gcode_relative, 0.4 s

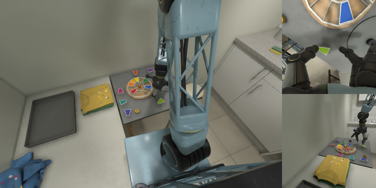R 483 -59 85, -1 -2 -100, 74 -68 0, 65, tips 0 -45 176, 30 125 157, 0 43 178, -30 125 157. Camera 9 186 824, 55 -13 -83, -23 -97 0

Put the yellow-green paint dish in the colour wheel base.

G91 G1 X-33.6 Y-11.1 Z-4.0 A1.1 B-0.9 C-15.9 S66.1
